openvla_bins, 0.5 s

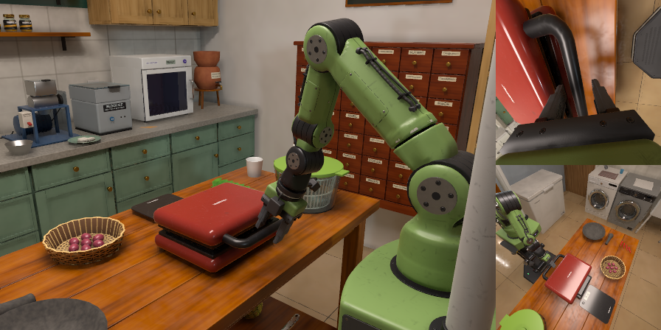R 55 164 1025, -32 79 52, 70 57 -43, 50. Camera 559, 0 -95 -30

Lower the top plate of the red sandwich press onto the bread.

139 76 102 114 133 112 244
